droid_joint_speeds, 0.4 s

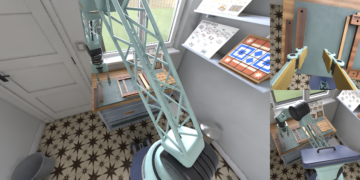R joints -20 40 102 -1 38 20, 762 256 134, 0 -1 -100, 0 -100 1, 56. Torso joints 160. Camera 55 185 749, 64 -21 -74, -32 -95 0

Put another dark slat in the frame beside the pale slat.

[-0.20, 0.05, -0.14, 0.00, 0.09, 0.20, 0.68, 0.000]
